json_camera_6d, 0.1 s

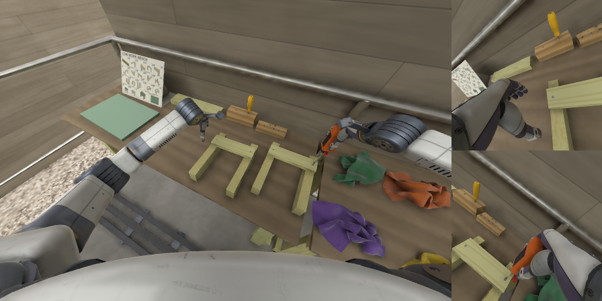R 406 -41 585, -9 46 88, 29 -83 47, 39, tips 10 14 128, 20 69 129, 3 67 124, -10 42 58, -22 41 53. L -103 -93 732, 0 62 79, -4 79 -61, 83, tips 15 2 124, 21 -96 125, 4 -96 125, -12 -96 122, -27 -95 107. Base. Head 0 52. Camera 686, 0 -62 -79
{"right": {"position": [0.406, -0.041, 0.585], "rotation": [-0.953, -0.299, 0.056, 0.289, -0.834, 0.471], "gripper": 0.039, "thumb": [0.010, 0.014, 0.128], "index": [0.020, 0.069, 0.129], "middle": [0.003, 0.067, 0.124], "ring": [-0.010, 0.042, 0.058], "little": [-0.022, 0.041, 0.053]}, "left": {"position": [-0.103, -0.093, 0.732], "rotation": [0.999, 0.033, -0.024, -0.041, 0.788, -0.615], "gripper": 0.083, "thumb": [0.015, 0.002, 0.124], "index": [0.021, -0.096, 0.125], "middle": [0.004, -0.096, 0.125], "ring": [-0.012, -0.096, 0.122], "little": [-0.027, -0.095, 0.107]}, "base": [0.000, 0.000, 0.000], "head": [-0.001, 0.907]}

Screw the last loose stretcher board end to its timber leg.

{"right": {"position": [0.408, -0.033, 0.595], "rotation": [-0.950, -0.308, 0.061, 0.298, -0.826, 0.478], "gripper": 0.024, "thumb": [0.012, 0.036, 0.127], "index": [0.020, 0.062, 0.128], "middle": [0.004, 0.053, 0.118], "ring": [-0.010, 0.042, 0.058], "little": [-0.022, 0.041, 0.053]}, "left": {"position": [-0.102, -0.093, 0.733], "rotation": [0.999, 0.034, -0.023, -0.041, 0.786, -0.616], "gripper": 0.084, "thumb": [0.015, 0.002, 0.124], "index": [0.022, -0.096, 0.125], "middle": [0.004, -0.096, 0.125], "ring": [-0.012, -0.096, 0.122], "little": [-0.028, -0.098, 0.105]}, "base": [0.000, 0.000, 0.000], "head": [-0.003, 0.907]}
